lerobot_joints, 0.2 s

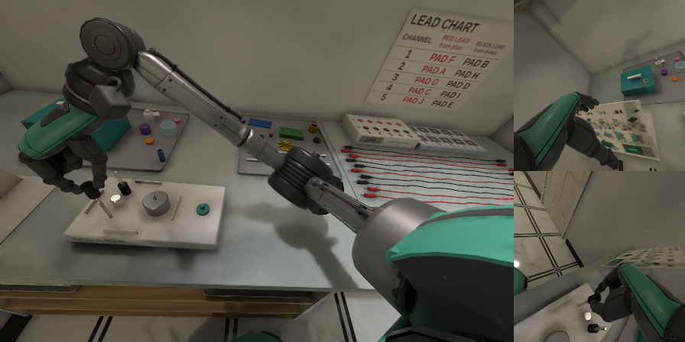R joints 75 13 -45 95 78 -91 -23, 480 69 953, -1 3 -100, 1 100 3, 5, tips 15 32 124, 16 59 126, 6 46 62, -10 43 56, -22 42 51. L joints 124 50 -69 80 78 -97 28, 590 287 1179, -1 0 -100, -100 -1 1, 96, tips 15 12 123, 21 -106 124, 4 -106 125, -13 -107 122, -28 -104 102. Torso joints 171. Base. Head -31 33. Camera 172 -45 1217, 58 -43 -69, -50 -86 11
{"right_j1.pos": 74.7, "right_j2.pos": 13.3, "right_j3.pos": -45.0, "right_j4.pos": 95.0, "right_j5.pos": 77.6, "right_j6.pos": -90.9, "right_j7.pos": -22.8, "right_grip.pos": 5, "right_thumb_x.pos": 15.5, "right_thumb_y.pos": 32.2, "right_thumb_z.pos": 124.2, "right_index_x.pos": 15.8, "right_index_y.pos": 59.3, "right_index_z.pos": 126.0, "right_middle_x.pos": 6.1, "right_middle_y.pos": 45.5, "right_middle_z.pos": 62.4, "right_ring_x.pos": -9.8, "right_ring_y.pos": 43.0, "right_ring_z.pos": 56.2, "right_little_x.pos": -21.8, "right_little_y.pos": 41.6, "right_little_z.pos": 50.6, "left_j1.pos": 123.8, "left_j2.pos": 49.7, "left_j3.pos": -69.0, "left_j4.pos": 79.9, "left_j5.pos": 78.1, "left_j6.pos": -97.2, "left_j7.pos": 27.7, "left_grip.pos": 100, "left_thumb_x.pos": 15.1, "left_thumb_y.pos": 12.0, "left_thumb_z.pos": 123.1, "left_index_x.pos": 21.1, "left_index_y.pos": -105.7, "left_index_z.pos": 124.2, "left_middle_x.pos": 4.0, "left_middle_y.pos": -106.2, "left_middle_z.pos": 125.3, "left_ring_x.pos": -12.5, "left_ring_y.pos": -106.9, "left_ring_z.pos": 121.5, "left_little_x.pos": -28.1, "left_little_y.pos": -104.4, "left_little_z.pos": 102.2, "t1.pos": 171.4, "forward.pos": 0.0, "left.pos": 0.0, "turn_left.pos": 0.0, "pan.pos": -30.5, "tilt.pos": 33.2}

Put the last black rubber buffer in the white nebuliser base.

{"right_j1.pos": 74.3, "right_j2.pos": 13.4, "right_j3.pos": -45.2, "right_j4.pos": 95.0, "right_j5.pos": 77.4, "right_j6.pos": -90.6, "right_j7.pos": -23.0, "right_grip.pos": 0, "right_thumb_x.pos": 16.4, "right_thumb_y.pos": 44.4, "right_thumb_z.pos": 120.4, "right_index_x.pos": 17.8, "right_index_y.pos": 46.2, "right_index_z.pos": 121.8, "right_middle_x.pos": 6.1, "right_middle_y.pos": 45.5, "right_middle_z.pos": 62.3, "right_ring_x.pos": -9.9, "right_ring_y.pos": 43.2, "right_ring_z.pos": 56.1, "right_little_x.pos": -21.4, "right_little_y.pos": 41.6, "right_little_z.pos": 50.5, "left_j1.pos": 123.8, "left_j2.pos": 49.7, "left_j3.pos": -69.0, "left_j4.pos": 79.9, "left_j5.pos": 78.1, "left_j6.pos": -97.2, "left_j7.pos": 27.7, "left_grip.pos": 100, "left_thumb_x.pos": 15.0, "left_thumb_y.pos": 12.0, "left_thumb_z.pos": 123.1, "left_index_x.pos": 21.1, "left_index_y.pos": -105.7, "left_index_z.pos": 124.2, "left_middle_x.pos": 4.0, "left_middle_y.pos": -106.2, "left_middle_z.pos": 125.3, "left_ring_x.pos": -12.6, "left_ring_y.pos": -106.9, "left_ring_z.pos": 121.5, "left_little_x.pos": -28.2, "left_little_y.pos": -104.4, "left_little_z.pos": 102.2, "t1.pos": 171.5, "forward.pos": 0.0, "left.pos": -0.1, "turn_left.pos": 0.0, "pan.pos": -30.5, "tilt.pos": 33.2}
